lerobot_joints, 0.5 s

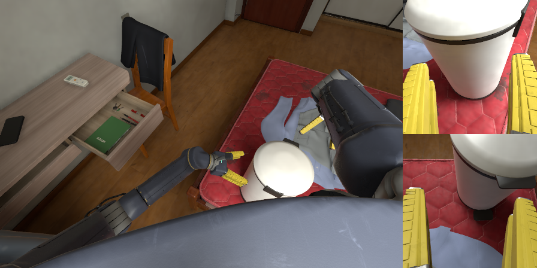R joints 65 31 130 37 19 129 -66, 366 -624 139, -47 58 -67, 78 63 -1, 110. L joints 24 2 -67 77 -112 53 -85, 344 -277 89, -24 -87 -42, -97 26 0, 104. Camera 88 -18 848, 53 -14 -84, -26 -97 0
{"right_j1.pos": 65.2, "right_j2.pos": 31.2, "right_j3.pos": 129.6, "right_j4.pos": 37.1, "right_j5.pos": 18.8, "right_j6.pos": 129.1, "right_j7.pos": -65.6, "right_grip.pos": 100, "left_j1.pos": 24.1, "left_j2.pos": 2.3, "left_j3.pos": -66.9, "left_j4.pos": 76.7, "left_j5.pos": -111.7, "left_j6.pos": 52.9, "left_j7.pos": -84.8, "left_grip.pos": 95}

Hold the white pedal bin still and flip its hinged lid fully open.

{"right_j1.pos": 56.7, "right_j2.pos": 29.2, "right_j3.pos": 125.8, "right_j4.pos": 33.6, "right_j5.pos": 31.1, "right_j6.pos": 127.6, "right_j7.pos": -63.5, "right_grip.pos": 100, "left_j1.pos": 22.3, "left_j2.pos": -5.2, "left_j3.pos": -66.3, "left_j4.pos": 60.5, "left_j5.pos": -105.5, "left_j6.pos": 50.4, "left_j7.pos": -98.2, "left_grip.pos": 95}
